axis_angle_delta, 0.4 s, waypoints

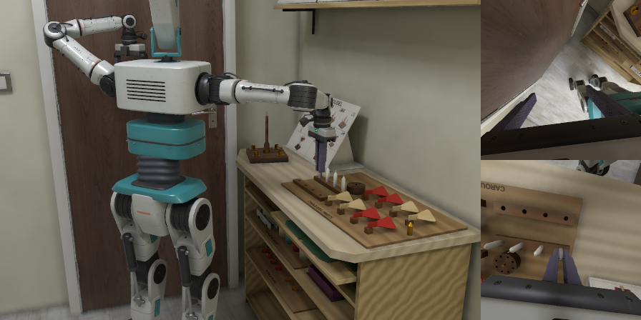R 302 -523 911, 0 0 -100, 67 74 0, 11. L 262 326 1198, 0 0 -100, 0 -100 0, 128. Base. Camera -1441 -1078 1492, 85 44 -29, 46 -89 -1

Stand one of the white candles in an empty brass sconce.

right position: 0.4 0.8 3.8; rotation: 0.20 -0.93 -0.32 0.1; gripper: 0.0
